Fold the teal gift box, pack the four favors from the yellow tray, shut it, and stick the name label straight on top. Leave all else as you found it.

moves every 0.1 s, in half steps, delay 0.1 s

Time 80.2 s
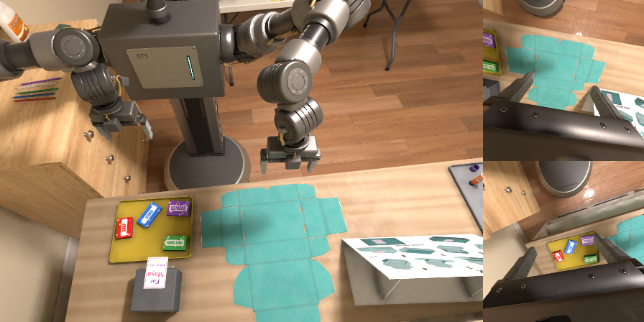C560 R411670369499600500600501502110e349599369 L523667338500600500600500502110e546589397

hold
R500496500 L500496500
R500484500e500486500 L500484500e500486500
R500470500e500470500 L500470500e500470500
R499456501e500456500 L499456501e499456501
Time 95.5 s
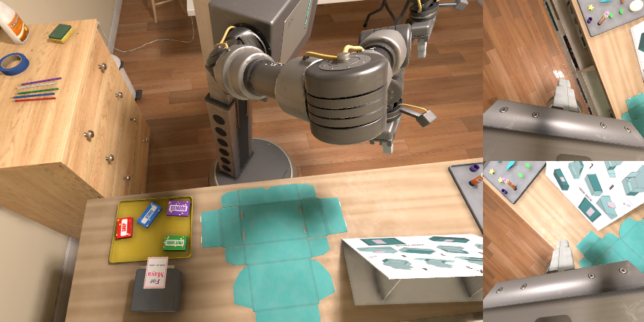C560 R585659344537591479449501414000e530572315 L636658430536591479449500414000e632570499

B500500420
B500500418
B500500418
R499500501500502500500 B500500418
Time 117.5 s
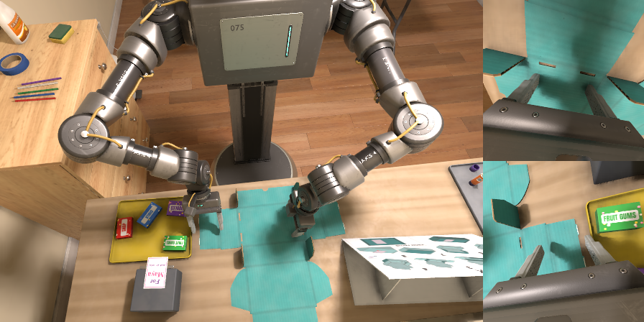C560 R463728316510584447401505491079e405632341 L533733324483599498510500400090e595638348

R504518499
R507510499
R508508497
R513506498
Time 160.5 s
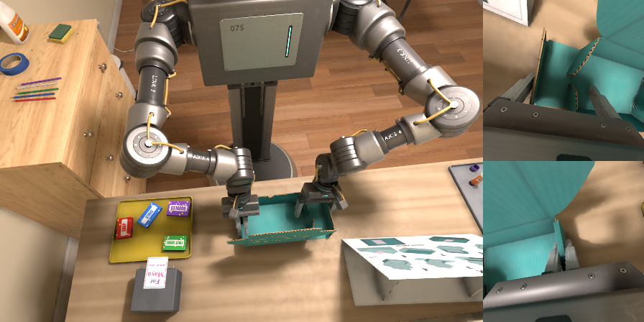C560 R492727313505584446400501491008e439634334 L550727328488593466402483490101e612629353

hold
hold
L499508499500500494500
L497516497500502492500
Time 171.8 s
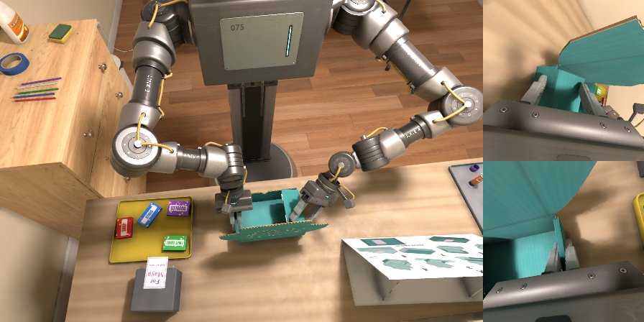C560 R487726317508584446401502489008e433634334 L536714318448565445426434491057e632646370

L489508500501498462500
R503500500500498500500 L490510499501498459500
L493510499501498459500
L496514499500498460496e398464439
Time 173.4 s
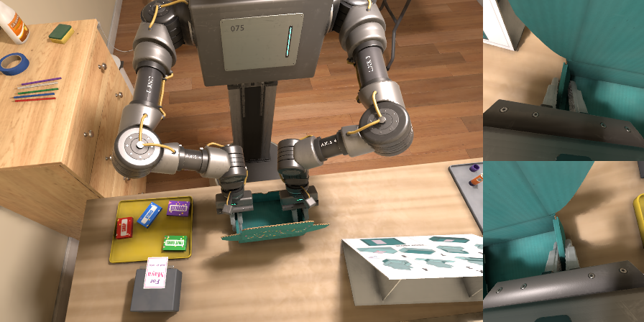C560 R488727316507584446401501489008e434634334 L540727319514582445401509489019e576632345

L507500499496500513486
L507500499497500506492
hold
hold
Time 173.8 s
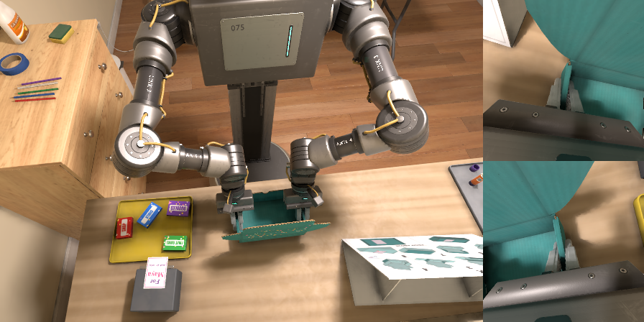C560 R488726317507584446401501489008e435634334 L540727319505582443401499489011e585632345

L500504500
L500510500497500497500
L499514499496500499500
L499518499496498499500
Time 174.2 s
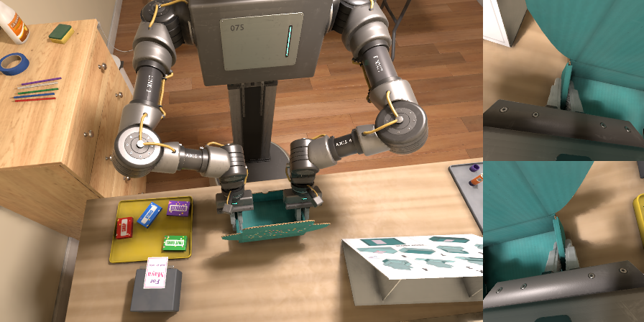C560 R488726317507584446401501489009e435634334 L540728319506581442401499489011e584633345

L500526500497498500500
L500534500
L500540500
L501542499
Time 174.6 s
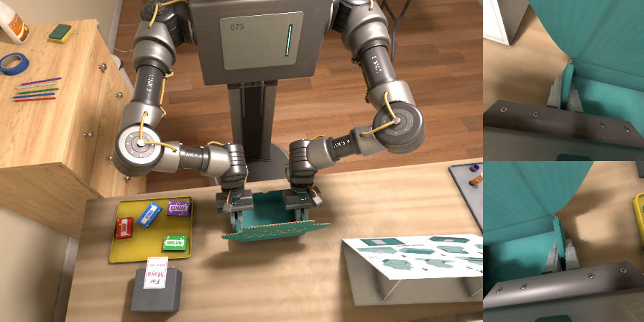C560 R488726317506584446401501489009e435634334 L540729319506581442401499488010e584634346

L501542499
hold
hold
L503534494484502496508
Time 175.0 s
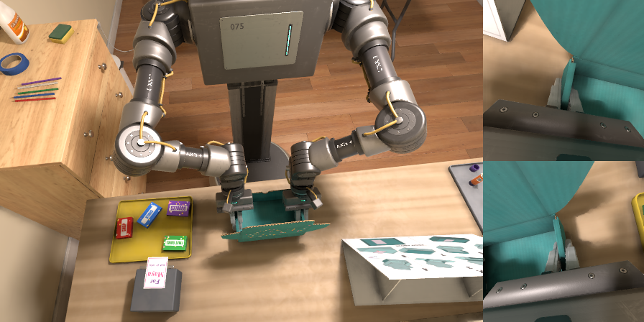C560 R487726317506584446401500489009e435634334 L540730319505584446401499488010e585634346

hold
hold
L503532494483500497500
L504528493
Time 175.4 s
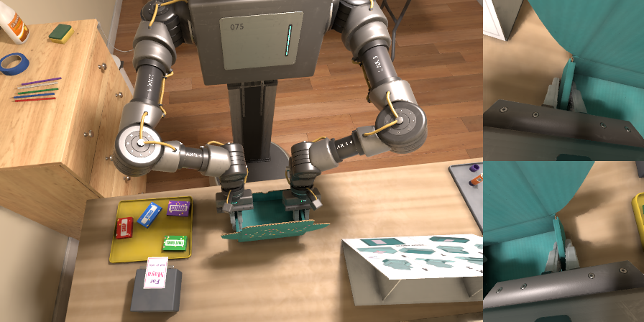C560 R487726317506584446401501489009e435634334 L540731320505584446401499489018e586634346

L504512496489498497500
L504494499494498497500
L503478503494498497500
L500468511
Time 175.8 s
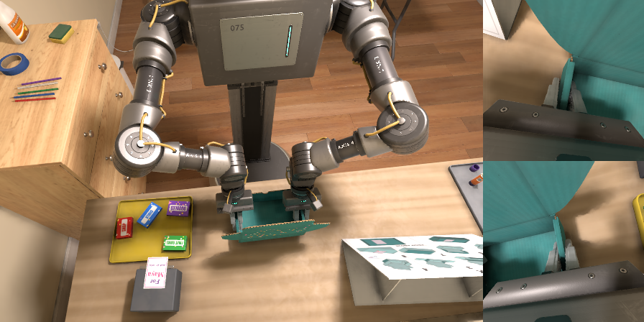C560 R488727317507584446401501489008e435634334 L540730320505586448401499489018e586634346

L497476511
L499488504
hold
L501502499500500500500
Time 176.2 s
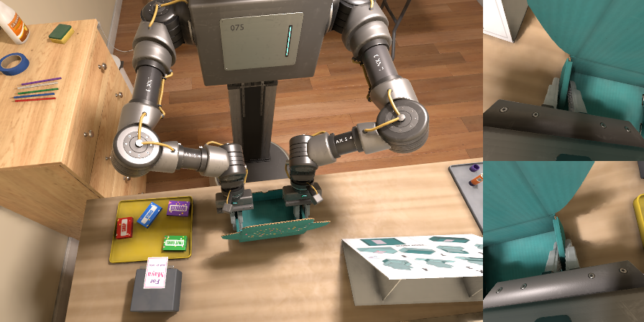C560 R488726317508584446401501488008e434634334 L540726322506584446401500489018e584631345

hold
hold
L500500503500500500482
L499502504
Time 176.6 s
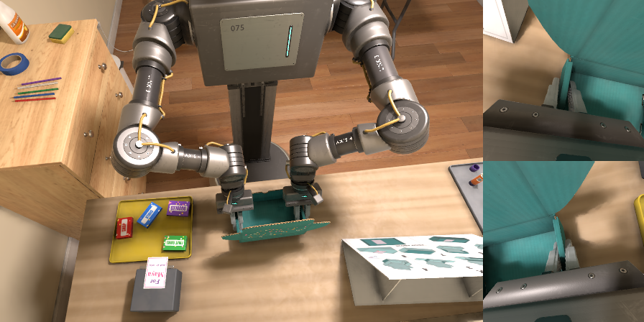C560 R488726317508584446401502488008e434634334 L540726321506584446401499489018e585631345

hold
L499502501
hold
hold
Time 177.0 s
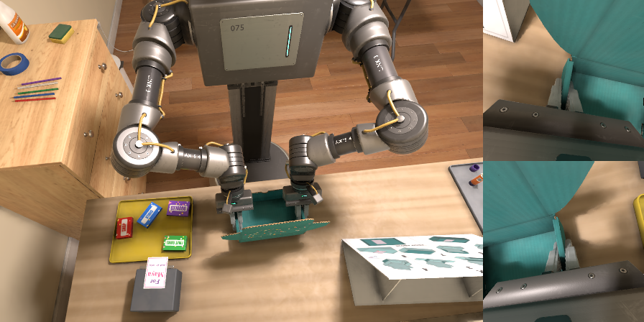C560 R488726317508584446401501488008e434634334 L540726322506584446401500488009e584632345

R501500501500500500517
hold
hold
hold
hold
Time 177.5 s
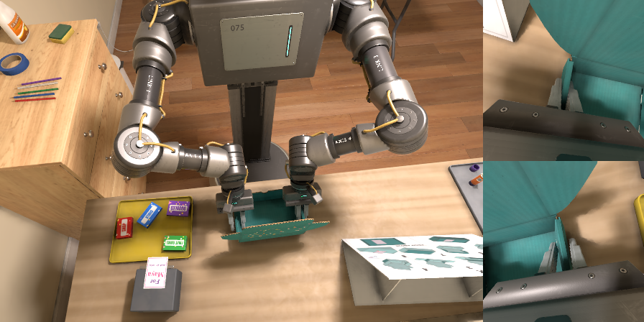C560 R488726317508584446401501488026e434634334 L540726322506584446401500488009e584632345

hold
R499490501 Le497492500
R497474506500498500500 L501504501
R497452509500496500500 L501504501
R496438513
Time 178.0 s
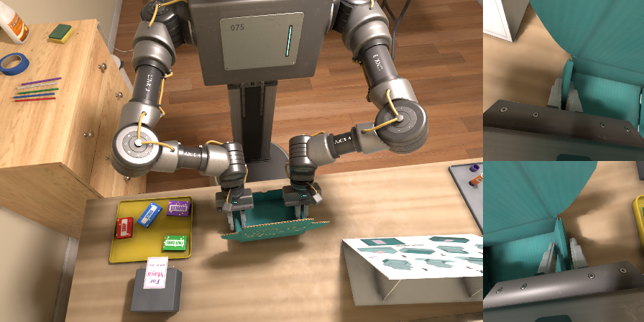C560 R488724317508584446401502488026e434632334 L540726322505584446401499489009e584631345

R482430504500500500503
R456436491497500500500
R437448472496500499494e421454509
R429460458496500499500
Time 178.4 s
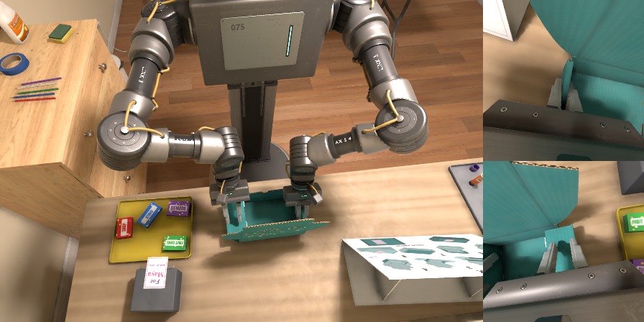C560 R484711318509583446401502486029e429622334 L540727322506584446401500489009e584631345

R441468445497500500483
R467474440
R487478442500500500493
R499482452
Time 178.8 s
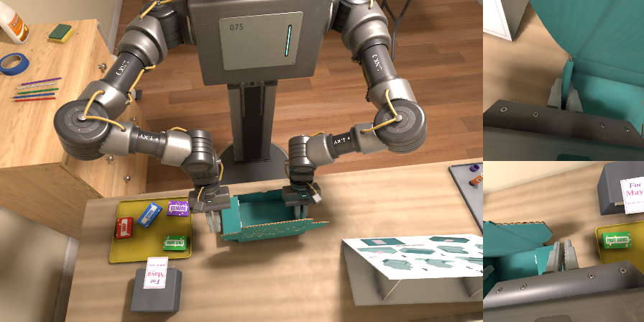C560 R472704308509582444401502486007e413617337 L540727322506584446401500489009e584631345

R500488466
R500492480
R499496493 L499500501
hold
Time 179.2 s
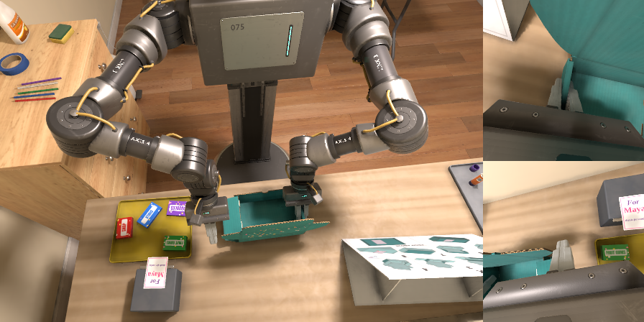C560 R472701300509582444401502486000e410616338 L540727322506584446401500489009e584631345

hold
hold
hold
R493504524501500496515
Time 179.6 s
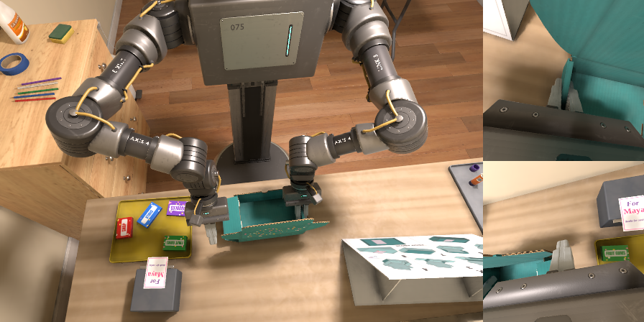C560 R472701300509582444401502486000e410616338 L540727322506584446401499489009e584631345

R489506548506500489539
R492512554508500480500
R503518545511500474540
R514524528512498470536e440538530
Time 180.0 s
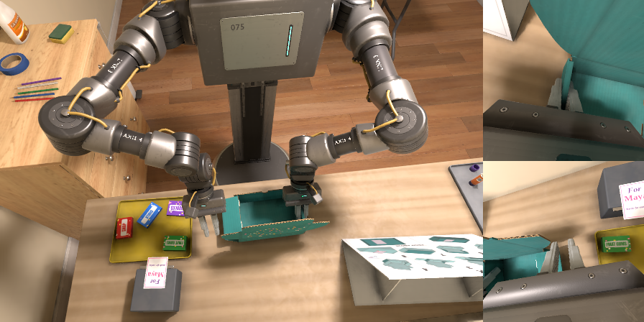C560 R471702307515583447401510487026e404618341 L540727322506584446401499489009e584631345

R524526515514498469540e442542527
R527526510512498467530e448548530
R530526510514496466531e452552532
R531530508514496463500e457556533
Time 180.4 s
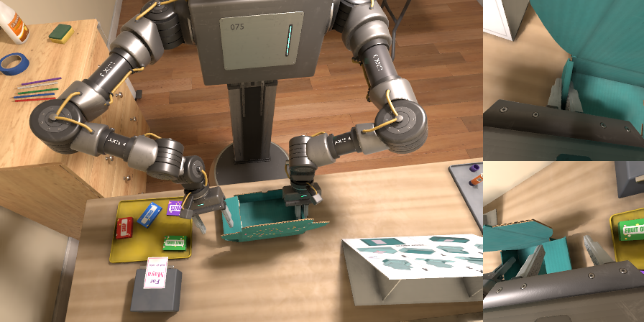C560 R475707311534582454406532488083e393626346 L540727322506584446401500489009e584631345

R533532507512496462500
R537534505511496463500
R540530505508496469500
R540512505504498479500
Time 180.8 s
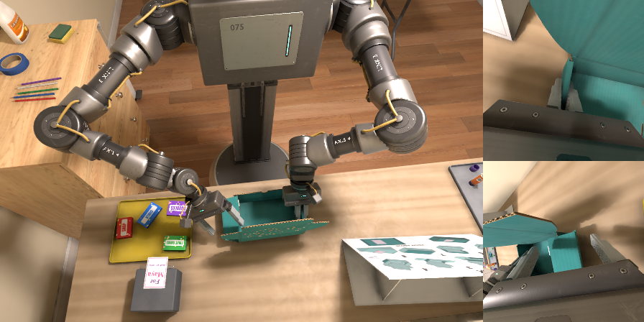C560 R481714313555575463417555489100e386638352 L540727322506584446401500489009e584631345

R540494505500500489500
R537480505498504490500
R535476507496506487500
R535478507494504486500
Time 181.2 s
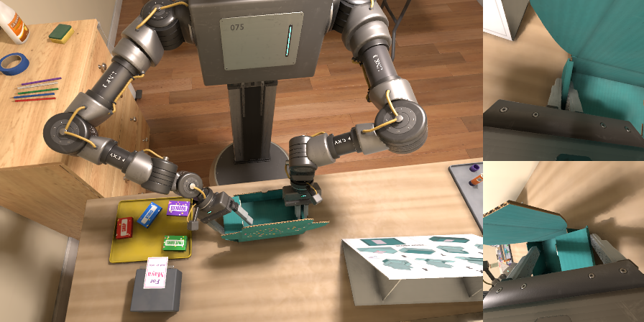C560 R489714314563569463424564490100e388643353 L540727322506584446401499489009e584631345

R534484505496504487500
R523492503
R510496501
R503498500499500499500
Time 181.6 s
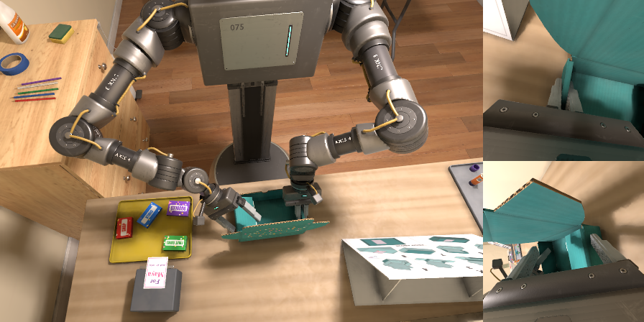C560 R495711315567563460429570491101e389646353 L540727322506584446401500489009e584631345

hold
hold
hold
R494506500500500500475
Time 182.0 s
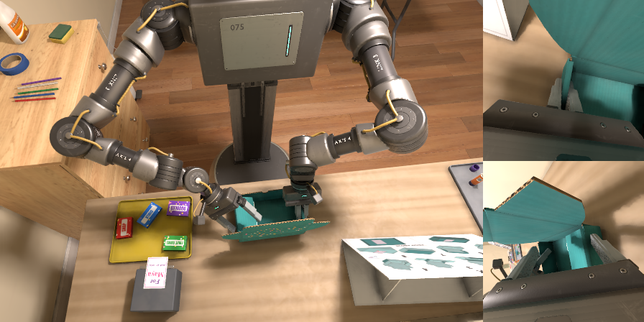C560 R495711315567562459429570490100e389646353 L540727322506584446401500488009e584631345

R487514499500500503460
R483520497500500503460e494498503
R484520499500500506468
R494516500496500518500
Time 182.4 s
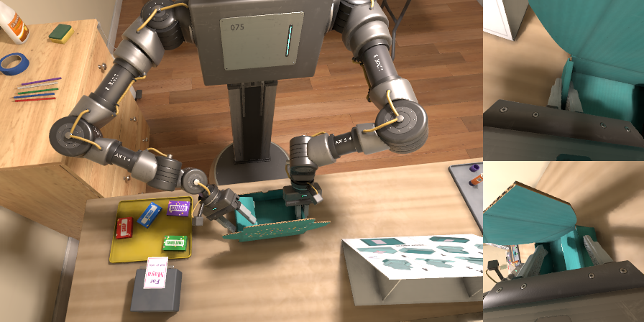C560 R493713314565563459428568491068e389646353 L540727322506584446401499488009e584631345

R504512501492502531500
R507510501491502538500
R509508503491502538500
R507510501489502540500
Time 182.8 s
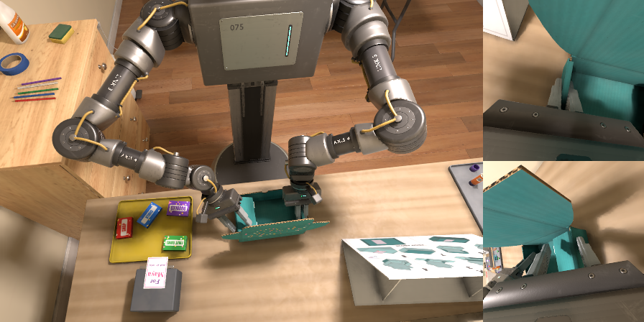C560 R492716314552573455416553489051e395643348 L540727322506584446401500488009e583631345

R504514501491502541497
R503522500489502540500
R500526500489502540490e616484465
R497532500491502538500e616492473
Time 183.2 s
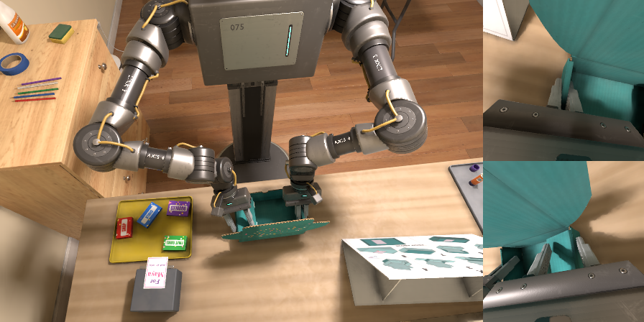C560 R493719315529581449404527487048e414637338 L540727322506584446401500488009e584631345

R496538499493500538496
R487538496495500540500
R483530495496500538489e602500499
R479520496496502530500e581486498
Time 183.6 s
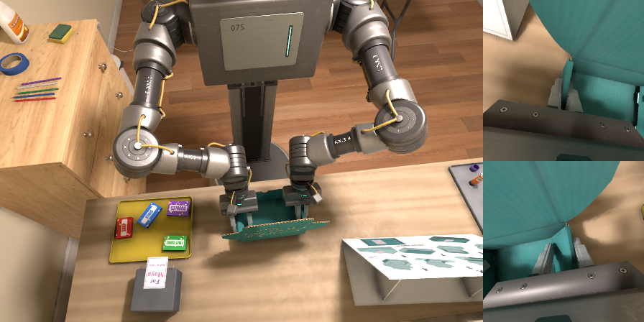C560 R491725315507583444401499486038e436637334 L540727322506584446401500488009e584632345

R483510497496502518490e551488499
R486506497499502504490e504496499
R492502500501500490490e465496496
R493500499501500479490
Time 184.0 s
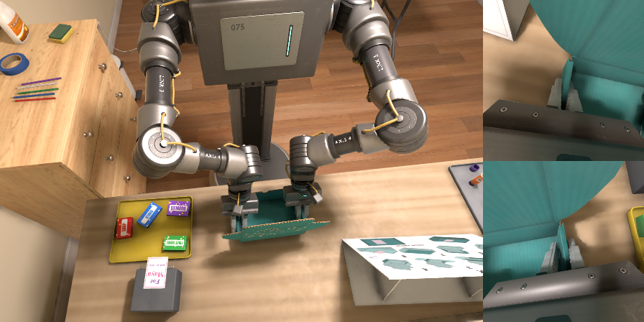C560 R488728314496582442402486487019e445635334 L540727322506584446401499488009e584631345

R496498499500500475492
R497498497500500483500
hold
hold
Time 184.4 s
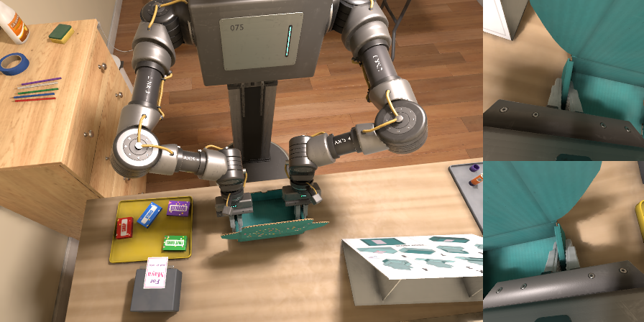C560 R487728314509582443401501487009e433636334 L539727322506584446401499489009e584632345

hold
R500502500497500500500
R499506501
R500510503496500499500
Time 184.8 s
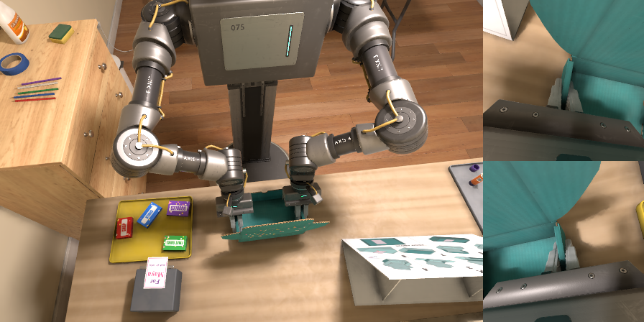C560 R488728314508581442401501487009e433636334 L540727322506584446401499488009e583632345

R500516503494500500500
R500524503
R500534503
R499540501499498499503 L500500497500502500500
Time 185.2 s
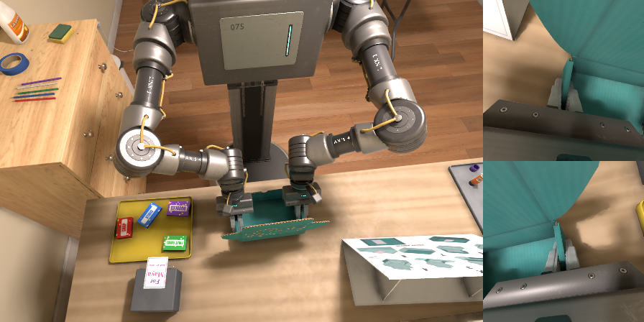C560 R488728314508580440401500488009e434637335 L540727322506584446401500488009e583632345

R500546500499498499497 L500500497
R499544499
R499538496490500499496
hold
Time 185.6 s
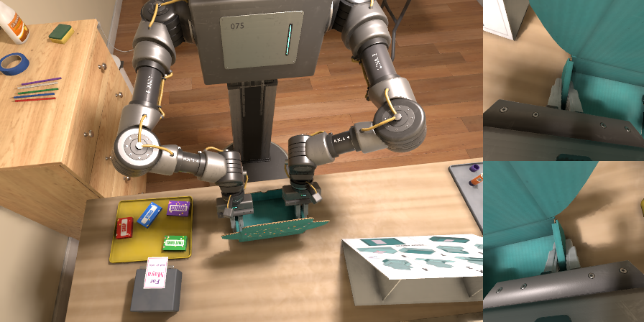C560 R488730314508583445401501487009e433638335 L540727323507584446401500488009e583632345

R500536494486498497517
hold
hold
R499532493482500499500
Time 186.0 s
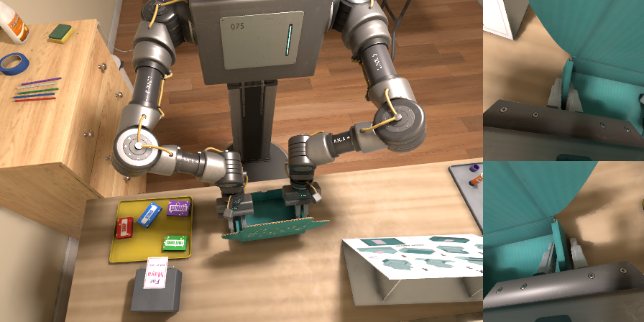C560 R488731315508584446401502487026e432638335 L540727323506584446401500488009e583632345

R499530493482500499500
R499520493486500500500
R499508496489500500500
R499496496492500500500 L500500497
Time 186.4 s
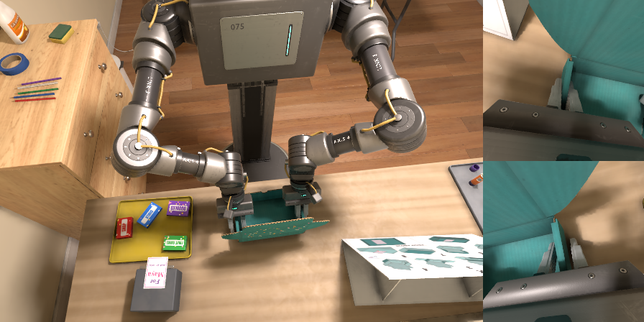C560 R488731315508585448401501487026e432638335 L540727322506584446401500488009e583632345

R500486494493498499500
R500486494
R500492497494500500500
hold
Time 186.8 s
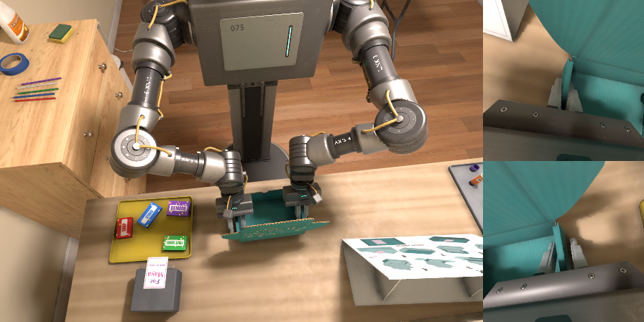C560 R488729314508584447401501487026e432636335 L540727322506584446401500489009e584631345

hold
R500480508
R497458517
R497438520e514450494
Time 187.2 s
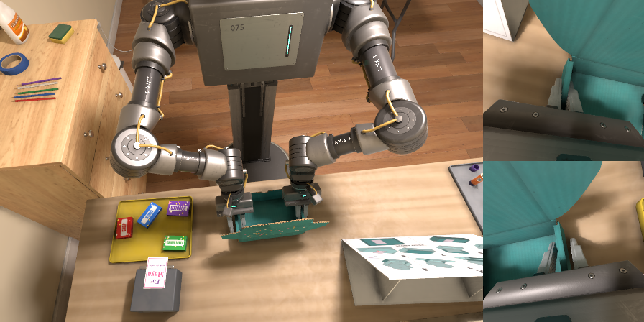C560 R488726315508584446401501487026e433635334 L540727322506584446401500489009e584631345

R493430518497500500503
R475428506e491426497
R452432489497502500494e463420503
R433444471497502500500e432432509
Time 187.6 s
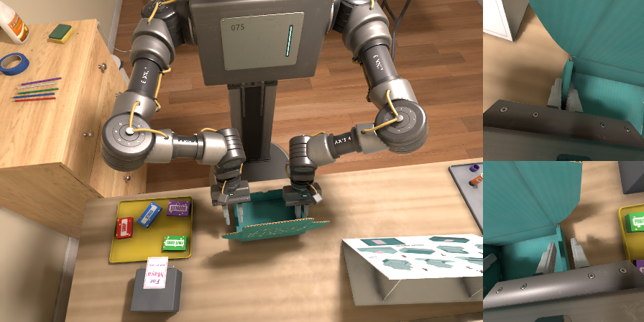C560 R484712318508583445401501487029e433624333 L540727322506584446401500489009e584631345

R430454460496500499480
R447466448497500500500
R471474441499500501484
R489480442
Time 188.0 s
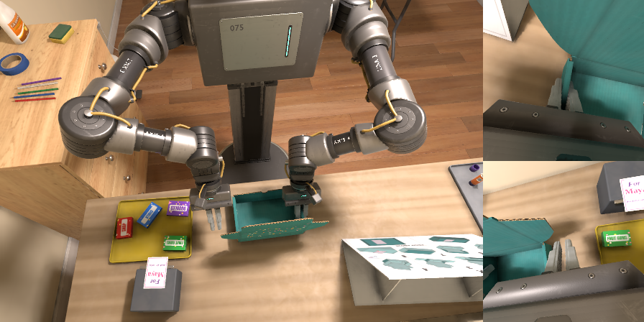C560 R472703309508581443401501487002e417614336 L540727322506584446401500489009e584631345

R500484455500500500500
R501490470
R498496484
hold
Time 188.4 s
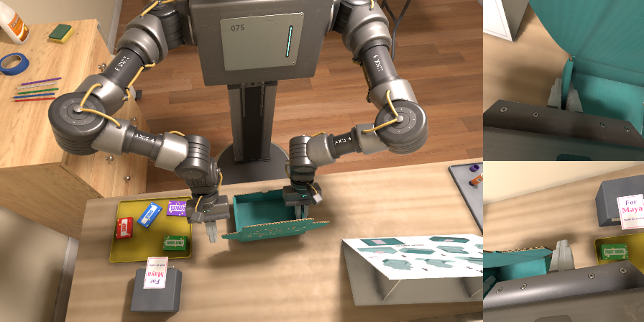C560 R472700300508582443401501487000e413612338 L540727322506584446401500489009e584631345

hold
hold
hold
hold
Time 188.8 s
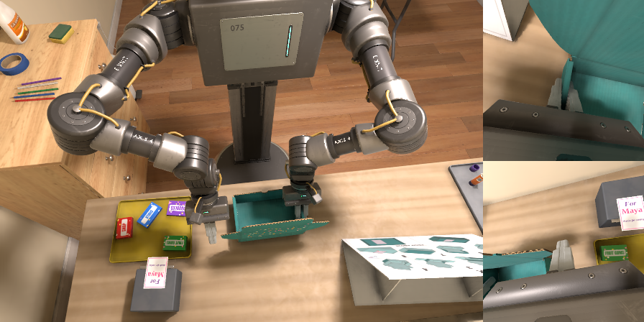C560 R471700300508582443401501487000e413612338 L540727322506584446401500489009e584631345

R514500503
R527500507
R528500519
R523500534
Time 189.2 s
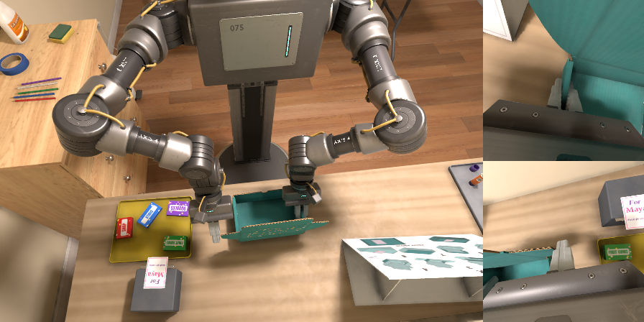C560 R475700301508582443401501487000e416612337 L540727322506584446401500489009e584632345

R523500548
R533502555e558488489
R549504550
R563506536
